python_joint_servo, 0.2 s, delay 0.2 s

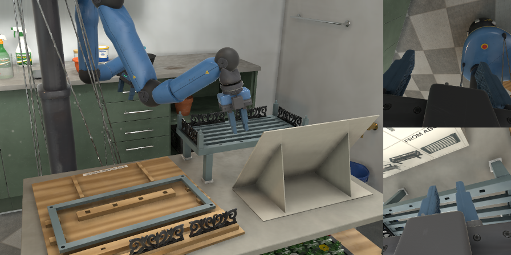R joints 54 23 101 6 -112 53, 399 -610 1056, 21 -11 -97, -95 21 -23, 28. L joints 35 -11 115 -14 -108 -18, 268 409 900, -21 14 -97, 34 -92 -21, 94. Torso joints 777. Base. Camera -185 -1562 1492, 37 85 -37, 92 -39 2
right.servo_j([0.934, 0.407, 1.771, 0.110, -1.962, 0.917])
right.gripper.move(0.028)
left.servo_j([0.603, -0.196, 2.001, -0.250, -1.885, -0.305])
left.gripper.move(0.094)
torso.move(0.777)
base.move(0.000, 0.000, 0.000)

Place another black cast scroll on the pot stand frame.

right.servo_j([1.133, 0.451, 1.608, 0.075, -1.935, 0.200])
left.servo_j([0.602, -0.196, 2.001, -0.251, -1.885, -0.305])
